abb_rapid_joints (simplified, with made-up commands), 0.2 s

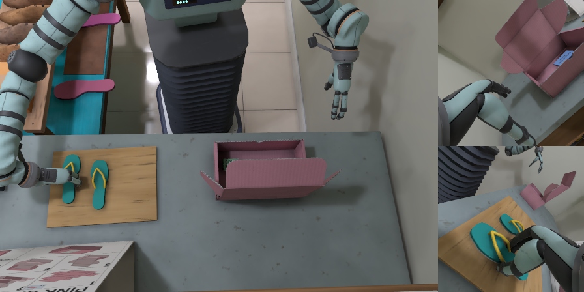R joints 29 57 -3 67 129 -115 -46, 464 -448 22, 0 0 -100, 20 98 0, 28, tips 13 18 105, 18 57 106, 3 59 106. L joints 16 40 13 139 81 -118 59, 421 300 160, 20 -2 -98, -97 14 -21, 81, tips 13 11 103, 18 -89 104, 4 -90 105. Torso joints 263. Base. Camera 771 -115 981, -32 10 -94, 20 98 4
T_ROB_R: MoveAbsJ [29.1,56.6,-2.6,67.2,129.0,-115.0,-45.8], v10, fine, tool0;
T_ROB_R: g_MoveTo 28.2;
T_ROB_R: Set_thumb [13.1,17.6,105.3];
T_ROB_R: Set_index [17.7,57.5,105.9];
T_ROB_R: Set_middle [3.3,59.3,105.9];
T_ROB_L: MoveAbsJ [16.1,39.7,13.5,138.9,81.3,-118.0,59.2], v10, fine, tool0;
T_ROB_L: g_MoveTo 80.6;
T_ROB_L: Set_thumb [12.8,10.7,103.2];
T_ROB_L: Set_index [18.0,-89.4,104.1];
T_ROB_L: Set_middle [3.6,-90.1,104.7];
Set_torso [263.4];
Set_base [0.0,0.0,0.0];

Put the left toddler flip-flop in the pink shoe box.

T_ROB_R: MoveAbsJ [29.2,56.6,-2.7,67.2,128.9,-115.0,-45.7], v10, fine, tool0;
T_ROB_R: g_MoveTo 12.0;
T_ROB_R: Set_thumb [14.1,36.6,99.3];
T_ROB_R: Set_index [17.7,50.5,102.9];
T_ROB_R: Set_middle [3.3,54.3,102.9];
T_ROB_L: MoveAbsJ [16.2,39.7,13.5,138.9,81.3,-118.0,59.2], v10, fine, tool0;
T_ROB_L: Set_thumb [12.8,10.7,103.3];
T_ROB_L: Set_index [18.0,-89.5,103.7];
Set_base [0.1,0.0,0.0];
